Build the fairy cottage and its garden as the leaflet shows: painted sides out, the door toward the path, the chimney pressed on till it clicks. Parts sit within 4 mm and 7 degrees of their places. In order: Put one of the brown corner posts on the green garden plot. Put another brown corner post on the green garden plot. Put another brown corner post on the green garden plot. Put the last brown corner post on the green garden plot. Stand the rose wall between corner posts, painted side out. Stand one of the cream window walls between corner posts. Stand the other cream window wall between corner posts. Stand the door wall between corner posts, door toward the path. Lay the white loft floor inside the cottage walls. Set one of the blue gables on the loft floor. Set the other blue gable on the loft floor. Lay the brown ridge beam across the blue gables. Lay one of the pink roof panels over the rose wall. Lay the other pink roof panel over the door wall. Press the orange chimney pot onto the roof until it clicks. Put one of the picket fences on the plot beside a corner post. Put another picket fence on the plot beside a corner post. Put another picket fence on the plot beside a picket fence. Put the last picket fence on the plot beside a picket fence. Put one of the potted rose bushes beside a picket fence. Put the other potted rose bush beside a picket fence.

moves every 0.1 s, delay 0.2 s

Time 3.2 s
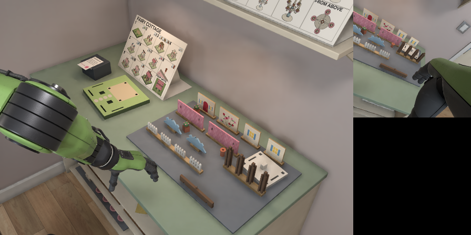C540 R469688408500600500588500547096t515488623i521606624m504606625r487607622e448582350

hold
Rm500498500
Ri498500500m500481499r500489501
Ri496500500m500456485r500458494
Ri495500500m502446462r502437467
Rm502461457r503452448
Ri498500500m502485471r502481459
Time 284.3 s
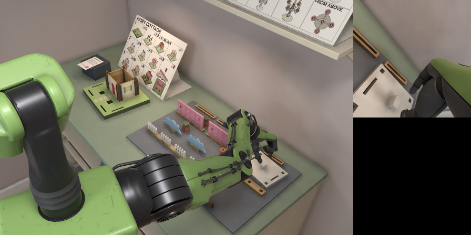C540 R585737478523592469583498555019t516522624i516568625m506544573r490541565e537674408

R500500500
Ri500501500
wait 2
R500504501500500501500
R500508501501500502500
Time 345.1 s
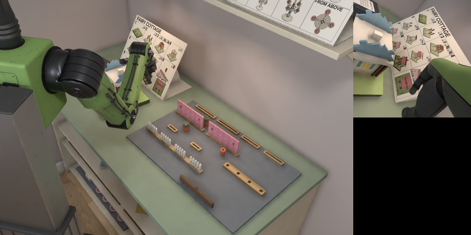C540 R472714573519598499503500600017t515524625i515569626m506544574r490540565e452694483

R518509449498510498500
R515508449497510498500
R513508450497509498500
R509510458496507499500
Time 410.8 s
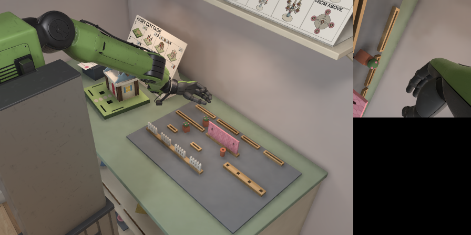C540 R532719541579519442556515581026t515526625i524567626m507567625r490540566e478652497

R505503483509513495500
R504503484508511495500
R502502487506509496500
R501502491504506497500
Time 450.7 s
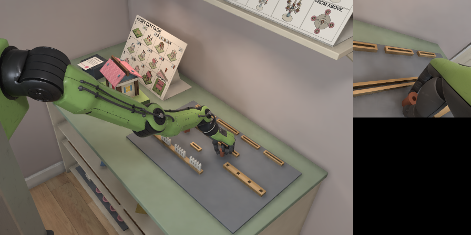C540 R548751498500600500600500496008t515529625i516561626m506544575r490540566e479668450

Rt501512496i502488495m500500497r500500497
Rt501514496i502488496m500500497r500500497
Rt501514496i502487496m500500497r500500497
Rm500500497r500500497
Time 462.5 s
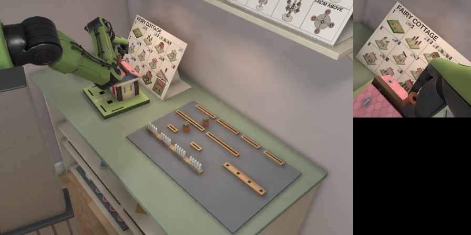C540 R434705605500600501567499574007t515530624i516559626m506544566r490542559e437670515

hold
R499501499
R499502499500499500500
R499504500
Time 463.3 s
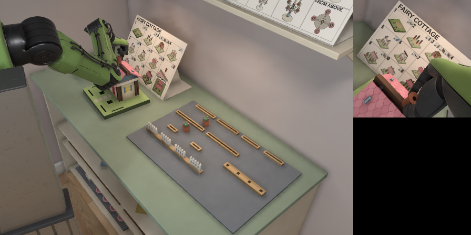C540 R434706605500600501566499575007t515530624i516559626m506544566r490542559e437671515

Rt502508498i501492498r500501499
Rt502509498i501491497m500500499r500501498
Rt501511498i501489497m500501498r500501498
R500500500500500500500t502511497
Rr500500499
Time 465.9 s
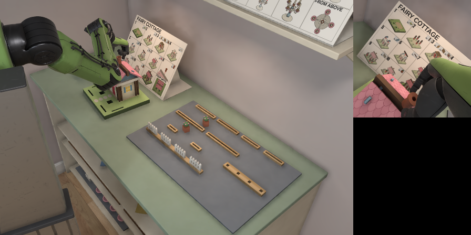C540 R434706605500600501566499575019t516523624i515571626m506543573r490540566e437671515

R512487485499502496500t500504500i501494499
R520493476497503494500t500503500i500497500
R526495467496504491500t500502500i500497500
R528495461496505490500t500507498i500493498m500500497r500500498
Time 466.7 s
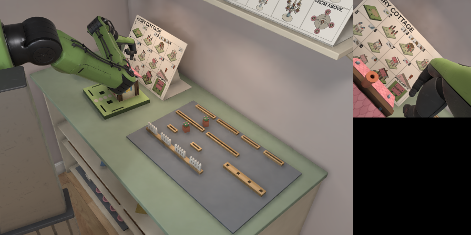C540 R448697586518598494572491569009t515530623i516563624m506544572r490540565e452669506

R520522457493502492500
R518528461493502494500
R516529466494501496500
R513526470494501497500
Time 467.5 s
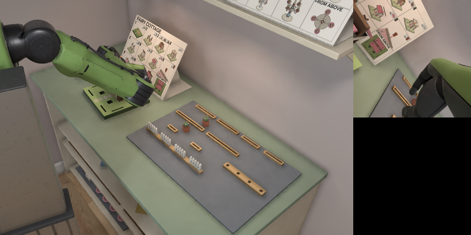C540 R464713554536591477573488567014t515526625i516567625m506544574r490540566e468666485

R511520477496501499500
R511519477497501499500
R511518476497501499500
R510518476497501499500
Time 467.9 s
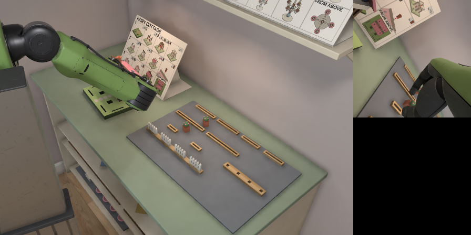C540 R469722544537589472574491567014t515526625i516567625m506544574r490540566e471665478

R509520479497501500500
R507521485497501502500
R504519492498501502500
R501515498499500503500
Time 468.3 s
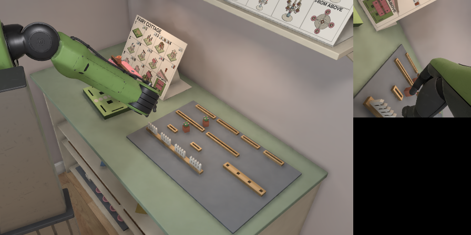C540 R474730534537587467575493566014t515526625i516567625m506544574r490540566e473664472

R499509500
hold
hold
R500500500
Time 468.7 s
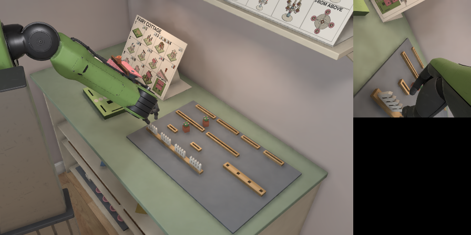C540 R475736532534587465575497566014t515526625i516567625m506544574r490540566e471666470

R500505500500500501500
R500511500499501502500
R500515500499501503500
R500516501
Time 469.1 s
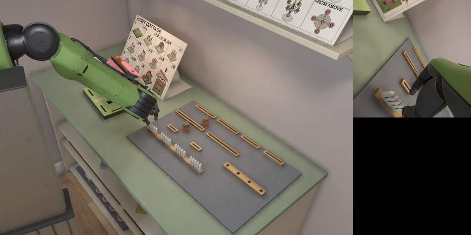C540 R475738532533588465575498566014t515526625i516567625m506544574r490540566e471667470

R500515500500500503500
R500513500
R500507500500500501500
R500502500
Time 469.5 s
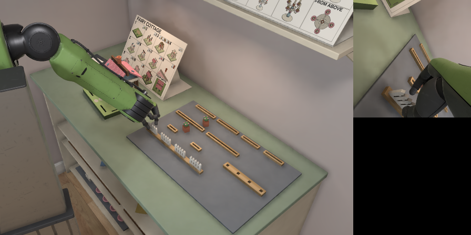C540 R474744532529589464576502565014t515527625i516567625m506544574r490540566e468670470

R500500500500500500500
Rt500506500i500497500
Rt500507500i500496500
Rt500506500i500496500
Rt500505500i500496500
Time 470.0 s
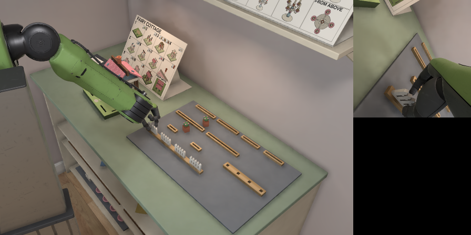C540 R475746532528589464576502565010t515530625i516566625m506544574r490540566e467671470

Rt500505500i500496500
Rt500505500i500496500
Rt499505500i500495500
Rt500505500i501495500
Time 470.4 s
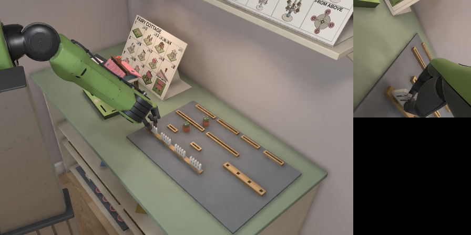C540 R475746532528589464576502565001t515536625i516560625m506544574r490540566e467671470

Rt500505499i501495500
Rt501505498i501496499
Rt501509496i501492496m500500497r500500498
Rt501514495i502487495r500500497
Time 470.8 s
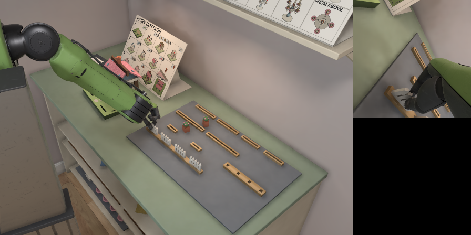C540 R475745532529589464576502565000t515540625i516558626m506544574r490540566e467671470

Rm500500497r500500497
Rm500500497r500500497
Rm500500497r500500497
Ri502487495m500500497r500500497
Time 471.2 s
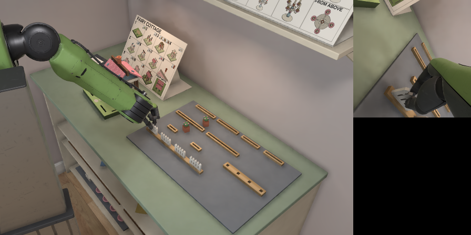C540 R475746532528589464576502565000t515541624i516557626m506544571r490540563e467671470

hold
Rm500500497r500501497
hold
R499498500i502488495m500500497r500501498
R499495500500500499500
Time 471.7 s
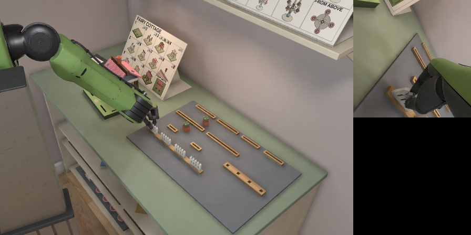C540 R475746532528589464576502565000t515541624i516557625m506544567r490541559e467671470

R499492500t502512495m500501497r500501499
R499489499500500498500
R499486499500500498500
R498482499501500497500
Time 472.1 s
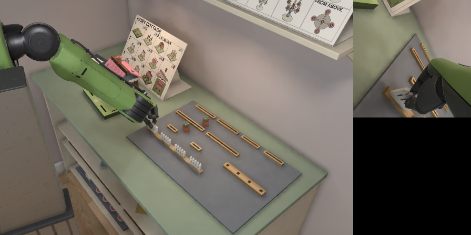C540 R474744532529589464576501565000t515541624i516557625m507545564r490542557e468670470

R498482500501500497500
R499485500500499497500
R499490500
R499495500500500499500
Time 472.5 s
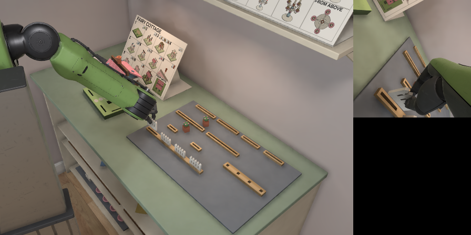C540 R474737532533588465576498565000t515541624i516557625m507545563r490542556e470667470

R500499500
hold
hold
hold
R499499502500498500500
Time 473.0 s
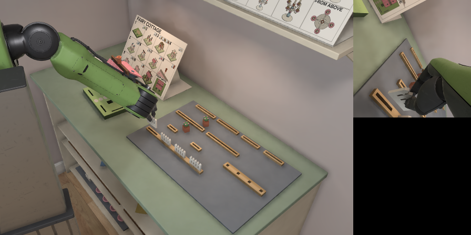C540 R474734532535587465575496566000t515541624i516557625m507545563r490542556e471666470

R499498506500495501500
R498497510500491501500
R497496513499488501500
R495494516499486501500
R494493518500484501500
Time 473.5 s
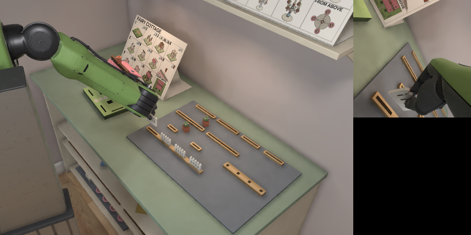C540 R474734534536587468570497571000t515541624i516557625m507545563r490542556e472665471

R493493518500483501500
R493493518500483501500
R492493517500483500500
R492493515499484500500
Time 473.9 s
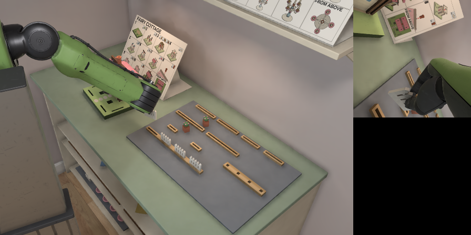C540 R472731542542588475553499585000t515541624i516557625m507545563r490542556e475662472

R493494513500486500500
R494495510500489500500
R495496507500492500500
R496497505500495500500
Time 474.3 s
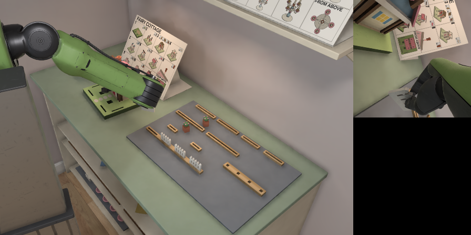C540 R469728549546587485532499595000t515541624i516557625m507545563r490542556e477659474

R498498503500497500500
hold
hold
hold
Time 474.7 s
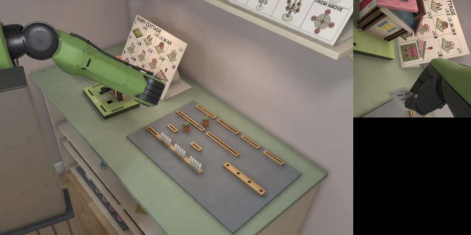C540 R467727551548587489523499597000t515541624i516557625m507545563r490542556e477658475

hold
B499500501
B495500511
B486500528
R499499499 B478499545
B472499556
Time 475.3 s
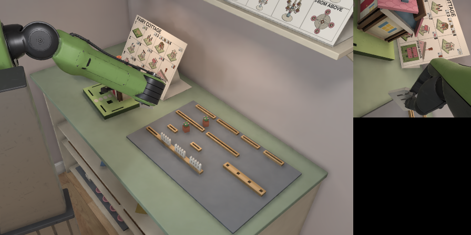C540 R466727552548587490522499598000t515541624i516557625m507545563r490542556e477657475

R499499499 B472498558
B475499550
B483499534
B492500514
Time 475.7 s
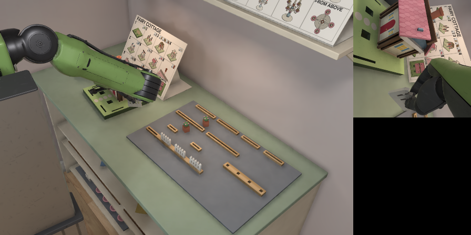C540 R452727554549587497507499600000t515541624i516557625m507545563r490542556e474658480

R501501500
hold
hold
R500499500
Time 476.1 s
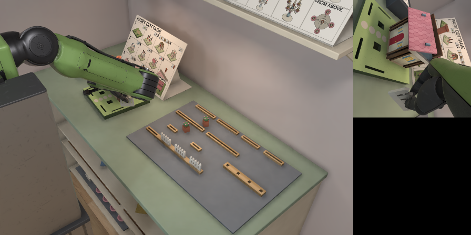C540 R446727554549587500501499600000t515541624i516557625m507545563r490542556e473658482

hold
hold
hold
R500502500
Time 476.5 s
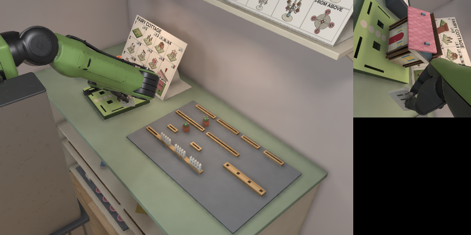C540 R446727554549587500501499600000t515541624i516557625m507545563r490542556e473657482

R500509500e500509500
R500517499e500517500
R499521500e500522500
R499518500e501519501
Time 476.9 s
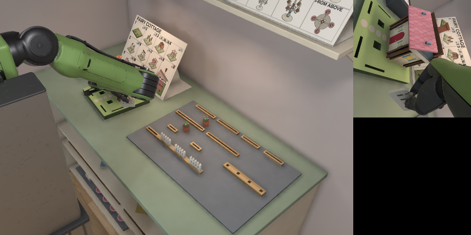C540 R446728555549587500501499600000t515541624i516557625m507545563r490542556e473659482

R499511500e501512501
hold
hold
Rt503512496r500501499
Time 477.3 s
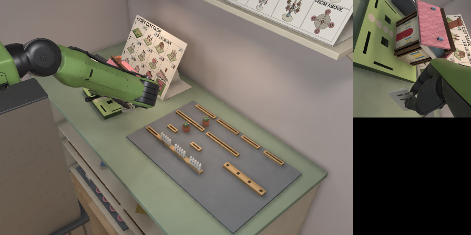C540 R446736555549587500501499600000t515541624i516557625m507545563r490542556e473666482

hold
hold
R498500502500498500500
R496500504500495500500
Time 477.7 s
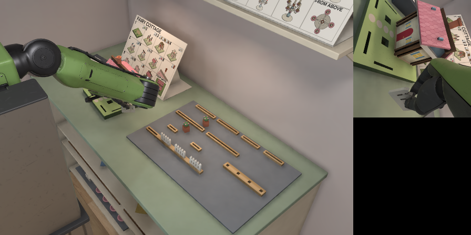C540 R446736555549587500501499600000t516541624i516557625m507545563r490543556e473666482

R495500506501493501500
R494499507501492501500
R494499507501492501500
R494499507501492501500
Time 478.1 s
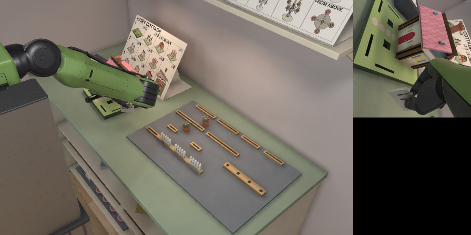C540 R445736556548588503495499600000t516541624i516557625m507545563r490543555e473666482

R494499507501492501500
R493499507501492501500
R493499506501492501500
R494498506501492500500
